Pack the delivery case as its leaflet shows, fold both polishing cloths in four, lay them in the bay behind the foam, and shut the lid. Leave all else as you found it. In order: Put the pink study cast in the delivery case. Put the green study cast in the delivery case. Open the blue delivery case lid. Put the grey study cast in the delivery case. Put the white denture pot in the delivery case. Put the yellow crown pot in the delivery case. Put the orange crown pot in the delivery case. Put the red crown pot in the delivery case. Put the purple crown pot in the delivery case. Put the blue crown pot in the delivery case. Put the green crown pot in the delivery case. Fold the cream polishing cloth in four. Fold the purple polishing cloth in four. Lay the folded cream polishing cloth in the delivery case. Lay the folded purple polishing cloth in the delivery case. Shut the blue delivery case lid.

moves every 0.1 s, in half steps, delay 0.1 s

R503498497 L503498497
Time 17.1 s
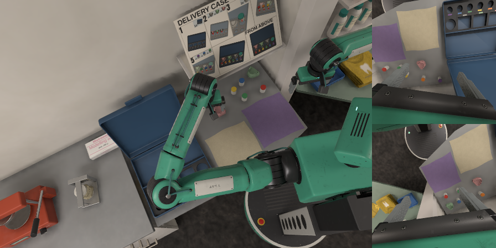C567 R583739380500600500401500484110e661718418 L487750365500600500401500484110e453717281

L502498495501494502500e506490494
L501500489501486502500e516474480
L499500484501480502500e518474473
L499500479503474503500
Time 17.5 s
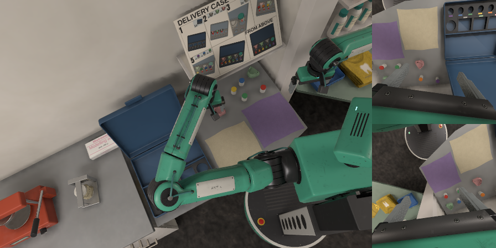C567 R583739380500600500401500484110e661718418 L487750363499600500403499475110e456713277

L498502477503468503500
R502500499 L497502478501468504500
L495502480501468504500
L497502480502468506500
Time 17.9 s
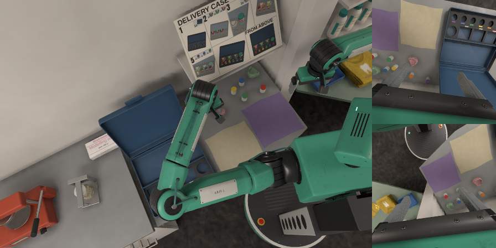C567 R583739380500600500401500484110e661718418 L486751359497600501411498455110e458712272

L498500477502468506500
L498500477501468504500
L497500478501470504500
L495502479501470504500
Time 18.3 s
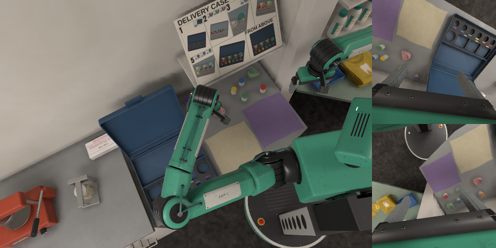C567 R583739380500600500401500484110e661718418 L484752354492600501427495432110e463709265

L497502478501468504500
L497502478501468504500
L497500478501468504500
L497500478501468504500
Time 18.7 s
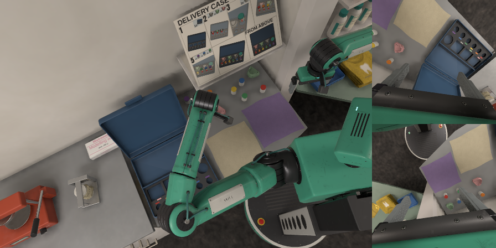C567 R583739380500600500401500484110e661718418 L483753350490599500446494416110e468705259

L498502477504470505500
L498502477504470505500e516496480
L498502475501468504500e509500484
L496502476501468504500e516494484
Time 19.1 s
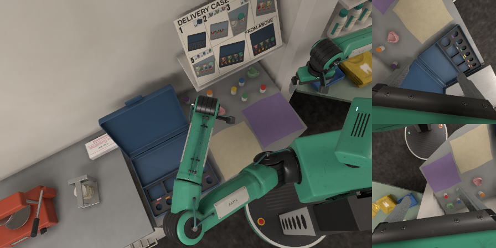C567 R583739380500600500401500484110e661718418 L482753345487599500465495406110e472704255

L497502478501468504500
L498500477501470504500
L498500477501470504500
L498500477501468504500e516496486
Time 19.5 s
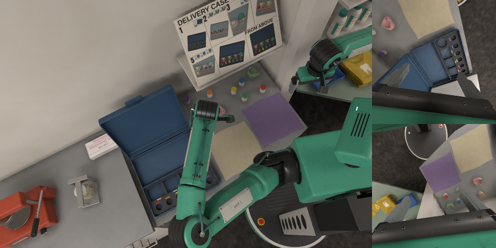C567 R583739380500600500401500484110e661718418 L481754341485599497489495401110e476701250

L496502476501468504500e502512487
L496502476502468506500e492522488
R501498497 L497502478502468506500e498514488
L499502479501470504500
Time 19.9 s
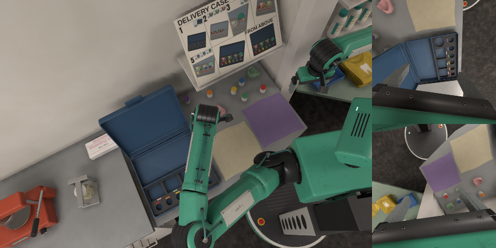C567 R583739380500600500401500484110e661718418 L479755335482598494518497402110e479703246

L500500477501470504500e512496487
L500500477501468504500e500512487
L497502480501472504500e497516491
L497502486501480502500
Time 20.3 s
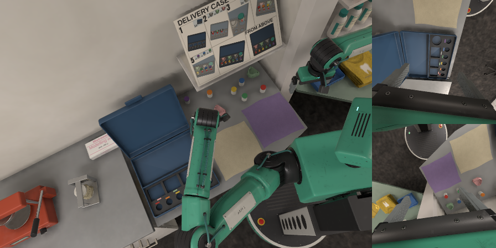C567 R583739380500600500401500484110e661718418 L478756331481598491540499408110e480705243

L501498491501490502500
hold
L503498497
L501498497500500500500
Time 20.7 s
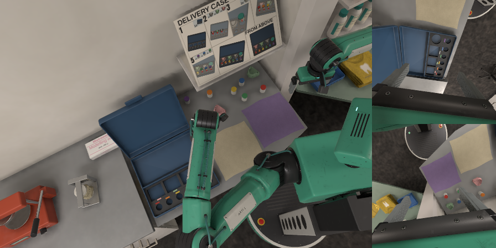C567 R583739380500600500401500484110e661718418 L478756330481598490544500410110e481704242

hold
L500504513
L497514535503504503500
L494524557504508505500
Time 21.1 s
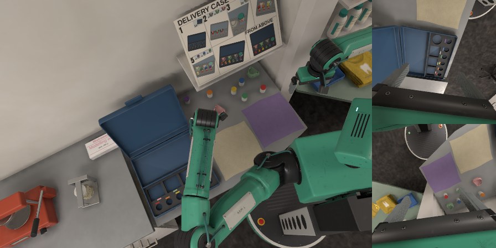C567 R583739379500600500401500484110e661718418 L477758334480598491543501410110e478704246

L494532574502512506500
L496536580504512505500
L499538577505512507500e444510583
L503540571505512507500
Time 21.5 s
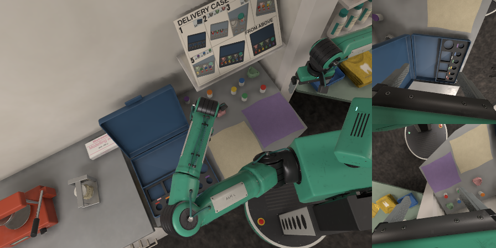C567 R583739380500600500401500484110e661718418 L476766351475597495535504406110e466703264

L505542568506512506500
L506542566506512506500
L509542563505512507500
L511544557505510509500
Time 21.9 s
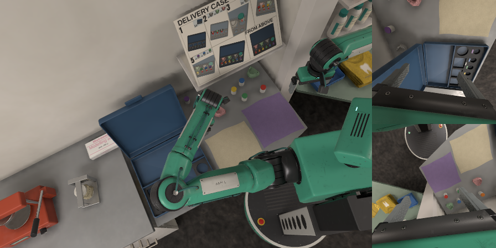C567 R583739380500600500401500484110e661718418 L477774364471596499528508404110e460706277

L513544555504510511500
L518544553505508515500
L524544551506508517500
L532546550503508516500
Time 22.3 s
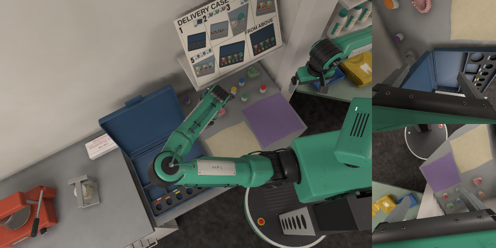C567 R583739380500600500401500484110e661718418 L479785377462593504521512403110e456704295

L538546548503508516500
L544548548505508515500
L550552546505508515500e540484632
L555554542503508516500e527520633
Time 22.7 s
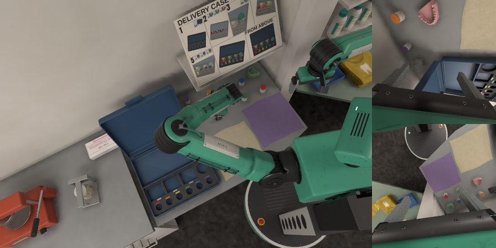C567 R583739380500600500401500484110e661718418 L488796388452587508513517402110e463697321

L558554539503508516500e514554626
L552548533505508513500e511562604
L541534522505506509500e509554575
L527518510504504505500e507536544
